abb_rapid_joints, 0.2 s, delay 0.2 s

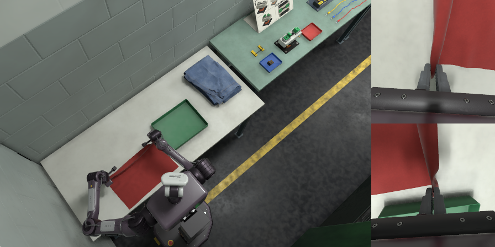R joints 7 2 -13 98 15 -95 -94, 514 -165 88, 18 1 -98, 98 3 18, 2. L joints 51 50 -64 93 -75 -30 33, 504 251 87, 18 0 -98, -98 -2 -18, 10. Torso joints 816. Base. Camera -140 115 2206, 27 -24 -93, -64 -77 1
T_ROB_R: MoveAbsJ [7.4,1.6,-12.9,98.0,15.4,-94.8,-94.1], vmax, fine, tool0;
T_ROB_R: g_MoveTo 2.2;
T_ROB_L: MoveAbsJ [50.9,49.8,-64.4,92.6,-75.2,-30.4,33.0], vmax, fine, tool0;
T_ROB_L: g_MoveTo 9.6;
Set_torso [816.5];
Set_base [0.0,0.0,0.0];

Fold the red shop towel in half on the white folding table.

T_ROB_R: MoveAbsJ [-0.4,4.5,-14.8,108.5,16.2,-92.0,-92.5], vmax, fine, tool0;
T_ROB_R: g_MoveTo 5.5;
T_ROB_L: MoveAbsJ [46.9,56.6,-63.9,105.0,-70.5,-34.5,36.2], vmax, fine, tool0;
T_ROB_L: g_MoveTo 6.0;
Set_base [0.2,0.0,0.0];
